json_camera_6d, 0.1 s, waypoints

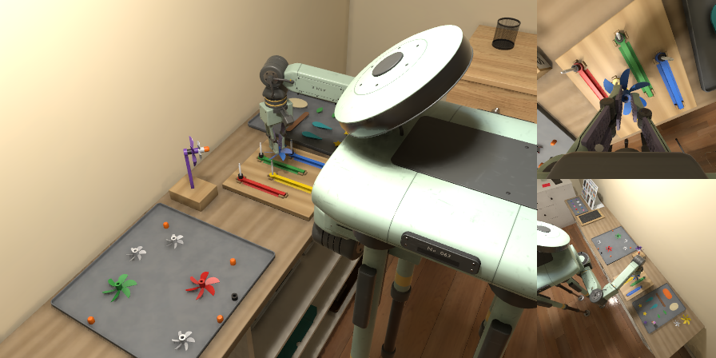R 28 -104 1520, 5 77 64, 89 -33 33, 13. Base. Camera 1041, -5 -76 -65
{"arm": {"position": [0.028, -0.104, 1.520], "rotation": [-0.462, -0.552, 0.694, 0.886, -0.330, 0.326], "gripper": 0.013}, "base": [0.000, 0.000, 0.000]}

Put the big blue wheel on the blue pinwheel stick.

{"arm": {"position": [0.060, -0.149, 1.569], "rotation": [-0.468, -0.558, 0.685, 0.882, -0.342, 0.324], "gripper": 0.000}, "base": [0.000, 0.000, 0.000]}
